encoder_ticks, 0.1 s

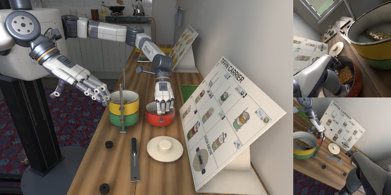R joints 98 66 -85 124 -106 71 -135, 499 -219 202, 0 0 -100, 96 29 0, 96, tips 15 -35 108, 21 127 109, 4 129 110, -13 129 106, -31 124 85. L joints 81 31 -94 75 105 -43 -31, 640 70 26, 2 -5 -100, -42 91 -5, 38, tips 15 -10 124, 15 -83 126, 6 -43 72, -10 -39 63, -22 -40 56. Torso joints 627. Base. Camera 867 -586 473, -35 81 -47, 91 41 1
3160,2795,1078,3463,841,2854,512,96,15,-35,108,21,127,109,4,129,110,-13,129,106,-31,124,85,2967,2404,973,2897,3240,1562,1690,38,15,-10,124,15,-83,126,6,-43,72,-10,-39,63,-22,-40,56,627,0,0,2048

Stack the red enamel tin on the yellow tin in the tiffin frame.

3160,2795,1078,3463,841,2854,512,96,15,-35,108,21,127,109,4,129,110,-13,129,106,-31,124,85,2968,2405,973,2898,3240,1561,1692,38,15,-10,124,15,-83,126,6,-43,74,-10,-39,65,-22,-40,58,627,0,0,2048
